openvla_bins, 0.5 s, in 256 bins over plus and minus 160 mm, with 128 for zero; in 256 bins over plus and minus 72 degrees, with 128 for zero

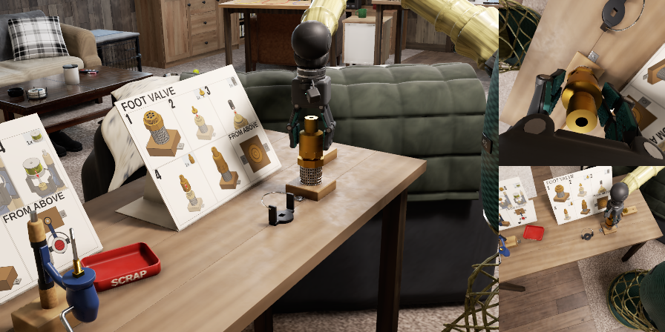R 144 -61 1365, 4 93 37, -95 -8 31, 65. Base. Camera 1382, -3 -93 -37

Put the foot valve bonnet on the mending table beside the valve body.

128 128 128 132 222 165 148 128 128 128
